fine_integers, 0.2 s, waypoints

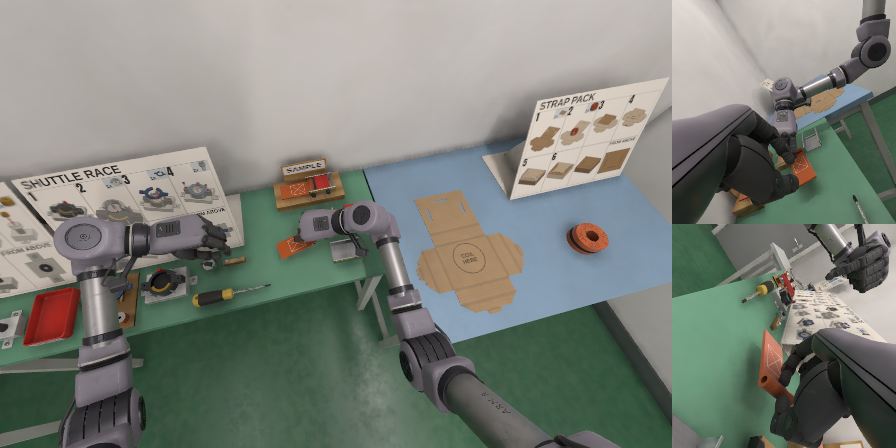R 552 6 55, 43 22 -88, -8 98 21, 3, tips 15 32 109, 22 56 110, 5 43 67, -12 41 59, -27 38 54. L 479 202 184, -3 -39 -92, -18 91 -38, 4, tips 15 -33 125, 22 -60 125, 5 -43 74, -11 -40 66, -27 -38 60. Base. Head -11 63. Camera 222 -12 741, 45 -9 -89, -19 -98 0
55163,579,5503,-381,26753,3030,264,1536,3200,10854,2168,5606,10957,500,4323,6666,-1155,4122,5912,-2726,3815,5404,47873,20186,18413,2664,-30063,6009,365,1483,-3292,12461,2158,-5979,12527,500,-4333,7432,-1131,-4009,6577,-2708,-3782,5966,0,0,0,-1888,10989

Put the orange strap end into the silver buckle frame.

53350,-2330,5403,1596,26603,2556,0,1632,3602,10664,2168,5112,10660,500,4423,6466,-1143,4140,5866,-2719,3890,5327,47876,20176,18402,2629,-30182,5819,356,1491,-3298,12461,2140,-5996,12531,500,-4311,7485,-1134,-4015,6576,-2712,-3788,5966,23,3,0,-1783,11007
